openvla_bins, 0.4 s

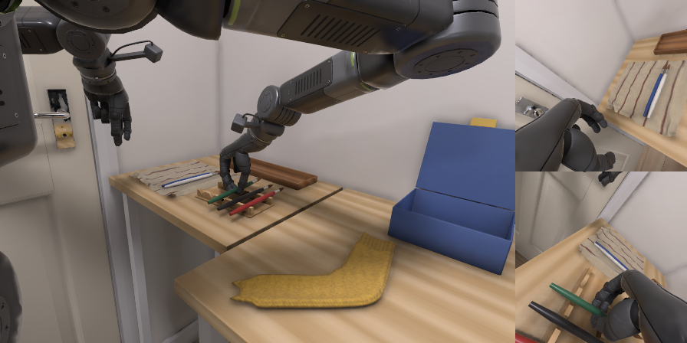R -52 38 678, -3 95 30, -79 -21 58, 8, tips 15 34 124, 24 57 126, 6 58 125, -10 41 60, -21 40 55. L -300 -76 626, -4 95 30, 26 30 -92, 38, tips 15 -20 125, 24 -73 126, 6 -73 125, -10 -41 66, -22 -39 59. Base. Camera 273, 3 -95 -30

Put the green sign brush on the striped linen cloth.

97 108 153 108 138 107 0 128 128 128 128 128 128 128 128 128 128 128 128 128 128 128 128 128 128 128 128 128 101 128 128 128 128 128 128 128 128 128 128 128 128 128 128 128 128 128 128
